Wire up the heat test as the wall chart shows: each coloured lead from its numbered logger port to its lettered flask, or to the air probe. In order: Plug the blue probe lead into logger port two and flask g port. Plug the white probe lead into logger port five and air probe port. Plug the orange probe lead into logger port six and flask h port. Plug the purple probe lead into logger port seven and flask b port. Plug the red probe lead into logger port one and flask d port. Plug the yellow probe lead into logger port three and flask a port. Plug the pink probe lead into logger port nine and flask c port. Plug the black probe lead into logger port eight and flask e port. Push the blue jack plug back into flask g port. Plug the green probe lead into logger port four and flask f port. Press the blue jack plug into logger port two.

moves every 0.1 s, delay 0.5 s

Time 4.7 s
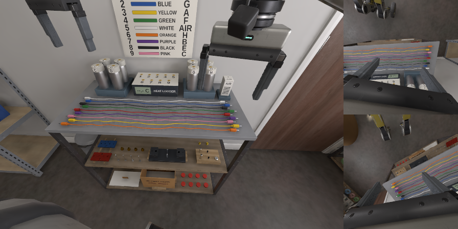C542 R530540313500600500406500533110e586511276 L431525347500600500405500533110e398484284 E519543

hold
B500500503
B500500510
B500500519
B500500529
R499500500 L499500500 B500500539
B500500547
L499500499 B500500555
R499500500 L499500499 B500500562
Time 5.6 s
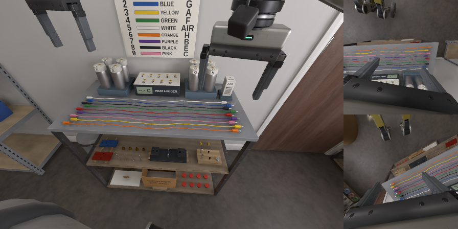C542 R530540313500600500406500533110e586511276 L431525347500600500405500533110e398484284 E519543

B500500568
L499500500 B500500573
B500500577
B500500579
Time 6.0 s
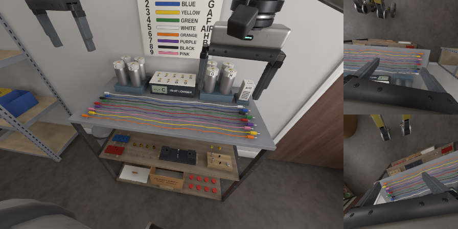C542 R530540313500600500406500533110e587511274 L431525347500600500405500533110e400484286 E519543

B500500580
B500500581
B500500580
B500500578
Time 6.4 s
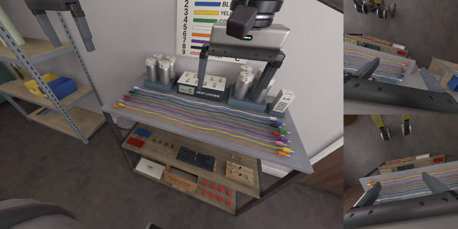C542 R530540313500600500406500533110e587511274 L430525347500600500405500533110e400485286 E519543

B500500574
B500500569
B500500563
B500500557
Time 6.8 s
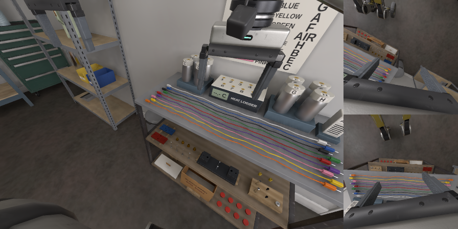C542 R530540313500600500406500533110e587511274 L430525347500600500405500533110e400485287 E519543

B500500550
L501500500 B500500542
R501500500 B500500532
B500500523
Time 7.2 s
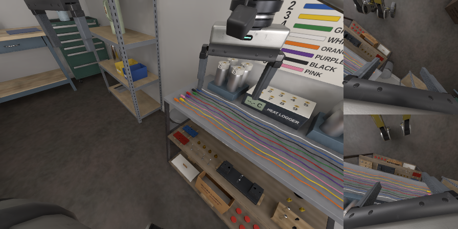C542 R530540313500600500406500533110e587511274 L430525347500600500405500533110e400485286 E519543

L501500501 B500500513
R501500500 L501500501 B502500502
B511500490
B524500477
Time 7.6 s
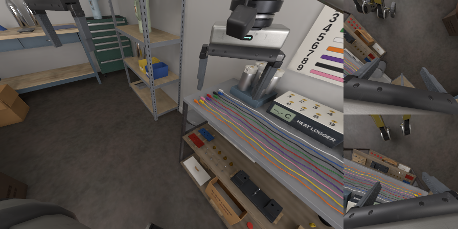C542 R530540313500600500406500533110e586511275 L430525347500600500405500533110e399485285 E519543

L502501502 B538499465
L502502503 B549498455
R502501501 B557497448
L502500501 B561497444
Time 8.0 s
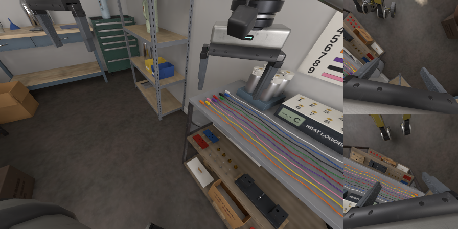C542 R530540314500600500406500533110e586511276 L431525347500600500406500533110e398484283 E519543

B561497443
B557497446
B549497453
B539498463
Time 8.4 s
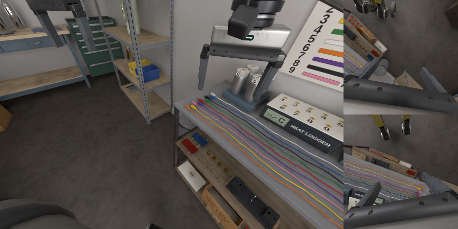C542 R530540313500600500406500533110e586511276 L431525347500600500406500533110e399484284 E519543

R499499498 L499499498 B527499474
L498499498 B513500487
R498499498 L497499498
hold
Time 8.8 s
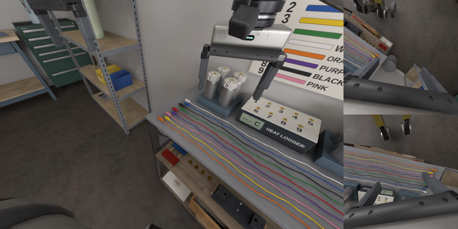C543 R530540313500600500406500533110e586511276 L431526347500600500405500533110e399484284 E519543

hold
L501501501
hold
hold
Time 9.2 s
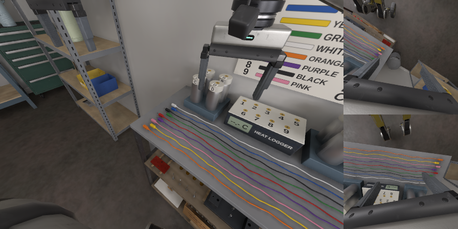C543 R530540313500600500406500533110e586511276 L431525347500600500405500533110e398484284 E519543

hold
B500500494
B501500480
L501500500 B502500463
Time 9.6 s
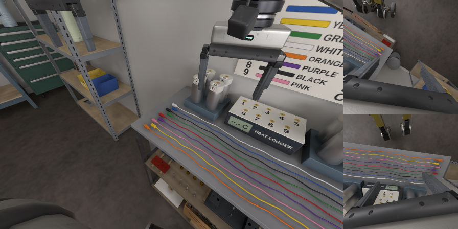C542 R530540313500600500406500533110e586511276 L431525347500600500405500533110e398484284 E519543

R502500500 L502500501 B502500448
B502500438
L501499500 B503500435
B503500438
B502500446
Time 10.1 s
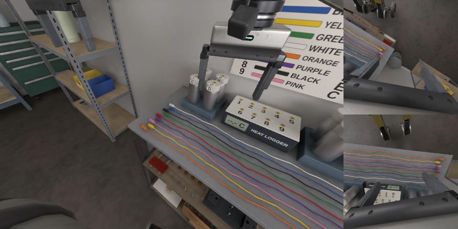C542 R530540313500600500406500533110e586511276 L431525347500600500406500533110e399484284 E519543

B502500458
L499500499 B501500475
hold
R498500500 L498500499
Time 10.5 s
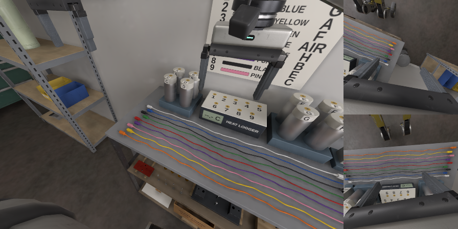C542 R530540313500600500406500533110e585511278 L431525347500600500405500533110e397484282 E519543

hold
hold
hold
R500501500 L500501500
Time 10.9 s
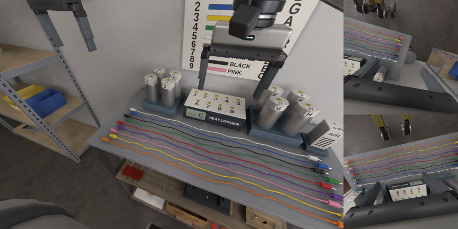C542 R530540313500600500406500533110e586511276 L431525347500600500405500533110e399484284 E519543

R500507500e500507500 L500507500e500507500
R500515500e500515500 L500515500e500515500
R500522500e500521500 L500522500e499521500
R500526500e501524500 L500526500e498523500
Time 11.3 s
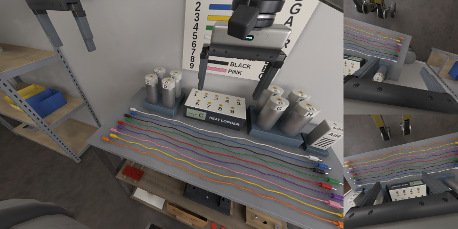C542 R530540313500600500406500533110e586511276 L431525347500600500405500533110e398484284 E519543

R500525500e501523500 L500524500e499522500
R500521500e500521500 L500521500e500520500
R500518500e500519500 L500519500e500519500
R500518500e500519500 L500519500e500519500
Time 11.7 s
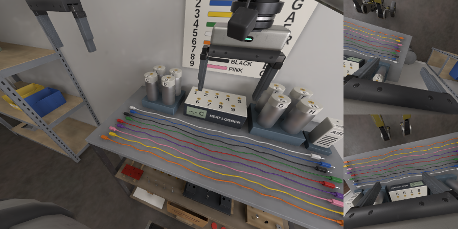C542 R530540313500600500406500533110e586512276 L431526347500600500405500533110e398484284 E519543

R500515500e499517500 L500515500e502518500
R500508500e498510500 L500507500e502512500
R500501500
hold
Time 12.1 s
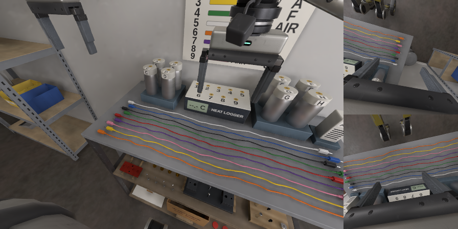C542 R530542313500600500406500533110e586512276 L431527347500600500405500533110e398485284 E519543

hold
hold
E499499
E484491
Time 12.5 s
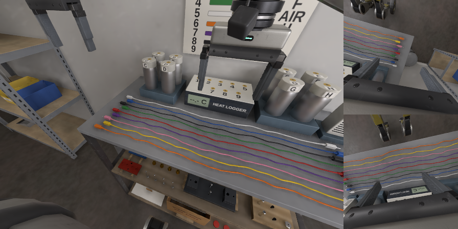C543 R530540313500600500406500533110e586511276 L431525347500600500405500533110e398484284 E519543

E457478
E430464
E419458
E432465
hold
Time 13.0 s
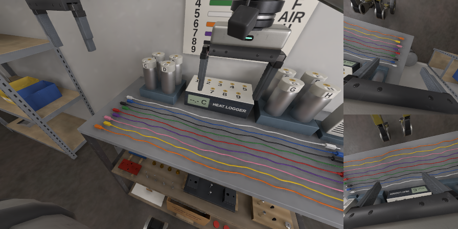C542 R530540313500600500406500533110e586511276 L431525347500600500405500533110e398484284 E519543

hold
hold
hold
hold
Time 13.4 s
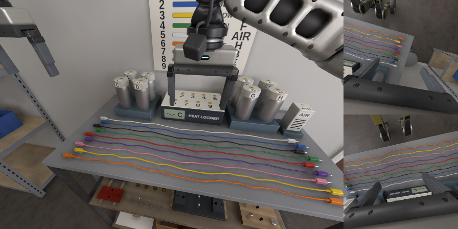C537 R514542317500600500401500514110e575514291 L410528331500600500401500514110e390487263 E508537

hold
hold
hold
L499501501
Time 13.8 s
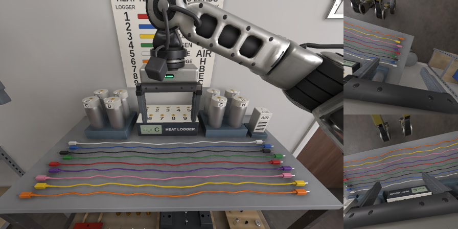C531 R496544317500600500400500496110e562516303 L392530311500600500400500495110e385489241 E497532

L498503502501501501500
L498506503502502501500
L497508504503502501500e500500496
L495510505504502502500e500499495
L494511506505503502500e499500494
L493513508506505502500e497502494
L493516509507506503500e497502493
L493517509508506503500e497502492
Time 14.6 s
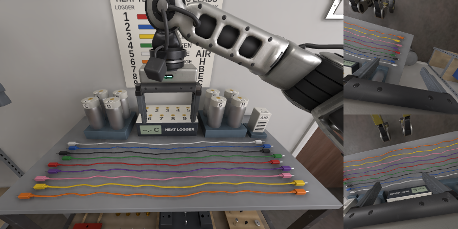C531 R496544317500600500400500495110e562516303 L391531312499600502400499497110e384490241 E497531

L493519509508507503500e497502491
L493521509509509504500e496503491
L495522509510510504500e496503490
L496523509510511503500e496504490
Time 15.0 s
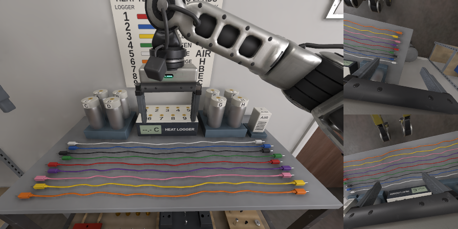C531 R496544317500600500400500495110e562516303 L389536315497600509400497502110e384489239 E497531

L498524509511512503500e496505490
L501525508511513503500e495505489
L505524506512515503500e495506488
L508522506514516503500e495507487
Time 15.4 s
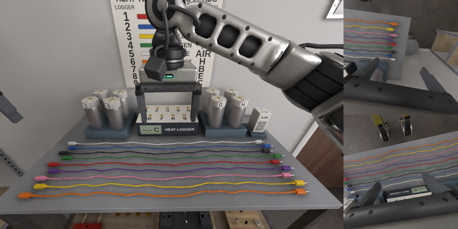C531 R496544317500600500400500495110e562516303 L386544319493597521401491512110e383490235 E497531

L510518507517516503500e494509486
L510509511520516504500e492513485
L509495518525517506500
L509481523530518508500
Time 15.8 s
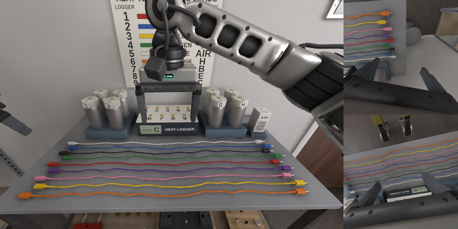C531 R496544317500600500400500495110e562516303 L385555323494592538405483527110e381492231 E497532

L513470523532518509500e489525484
L519464519532519509500e489529487
L528462515532520509500e490528491
L537461508532522509500
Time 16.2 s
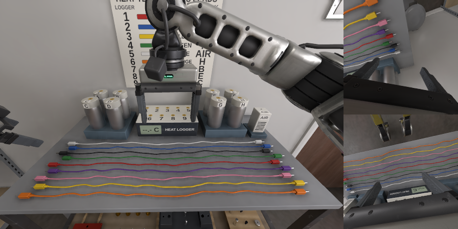C531 R496544317500600500400500495110e562516303 L388562325500583556414472542110e378496225 E497531

L547462500531525509500
L554463492531527510500
L560467482530529511500e494527506
L564473472530530511500e494529507
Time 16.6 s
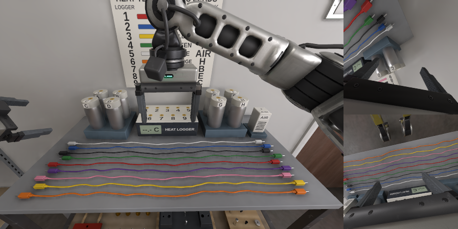C531 R496544317500600500400500495110e562516303 L393553335511551585431442544110e373507219 E497531

L566480463529532512500e495526511
L566489454528533513500e496522515
L562498447527534515500e498519519
L556507443526535516500
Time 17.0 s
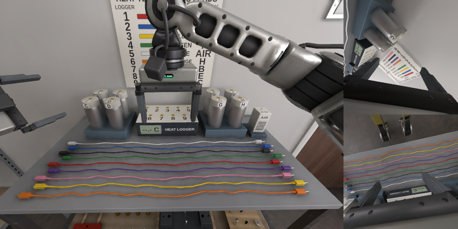C531 R496544317500600500400500495110e562516303 L411536337539512591454416530110e370518218 E497531

L548517441525535518500
Re499500500 L539526441524534520500e501511523
L529533444522533521500e501506524
L519540447522533523500e503504525
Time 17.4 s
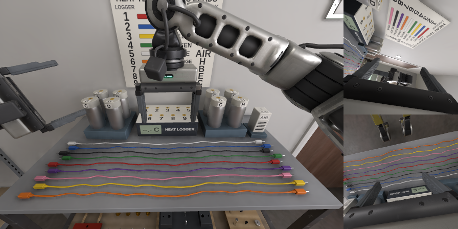C531 R496544317500600500400500495110e562516303 L439526323576487564479402505110e368529223 E497531

L508545455521531525500e504504525
L498546464520529525500e504502524
L490545472518526526500e505498523
L483543481518524526500e506493523
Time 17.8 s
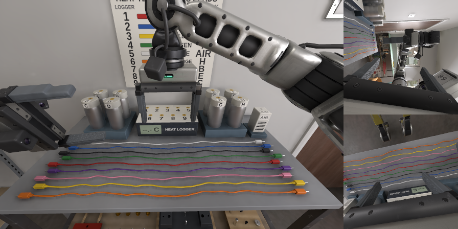C531 R496544317500600500400500495110e562516303 L463532296600497507500405468110e368536232 E497531

L477539490517522526500e507494522
L473534498516520526500e506493521
L471528504516517526500e507492519
L471523509515515525500e507489517
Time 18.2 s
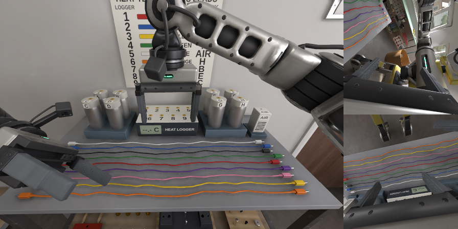C531 R496544317500600500400500495110e562516303 L468550276587536467509422438110e370537242 E497531

L471517512514513523500e506490515
L471511514513511521500e506491512
L473507515512509520500e507490512
L476503516511507518500e507490511
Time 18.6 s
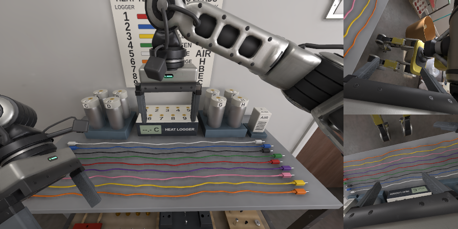C531 R496544317500600500400500495110e562516303 L460565270557570457511442419110e372535251 E497531

L479500515510506516500e506490509
L482498513509505514500e506491508
L485497512507504512500e503493506
L488497510506503510500
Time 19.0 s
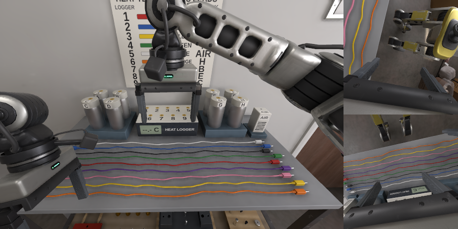C531 R496544317500600500400500495110e562516303 L448575274519592467509465407110e375531257 E497531

L491497507505502507500
L494498505503501504500
hold
L499500501500500501500
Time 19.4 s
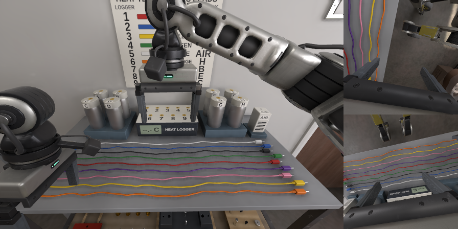C531 R496544317500600500400500495110e562516303 L437575282489598483505484402110e377527261 E497531

hold
hold
R508502502502504499460e509493497 L497496500501500501460
R517505505503508497460e517488494 L492492500501500503460
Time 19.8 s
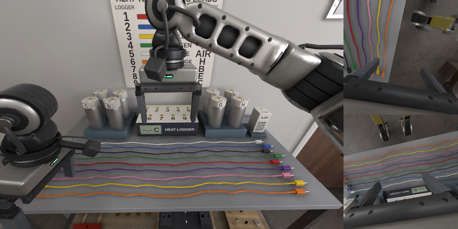C531 R496544317500600500400500495110e562516303 L432574285478597490503491400110e378525262 E497531

R527508508505513496460e524485491 L486491505501501504460e498492494
R534511511506516495460e528482488 L482492512500501505460e499489494
R539513512506517494466e529479485 L481495519501500505460e501487496
R541515512506517494500e528484485 L482498523501500505480e503486500
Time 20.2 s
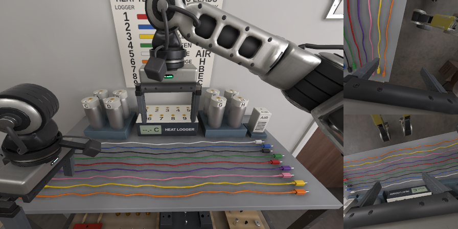C531 R496544317500600500400500495110e562516303 L432574285477597490504491400110e378525263 E497531

R543515513506517494500e527494488 L483500525501501505500e504489502
R544515513506516494500 L484501526501501506500e505489505
R544515512506516494500 L484502526501501506500e507489507
R544514511507517494500 L484503526501501506500e506493508
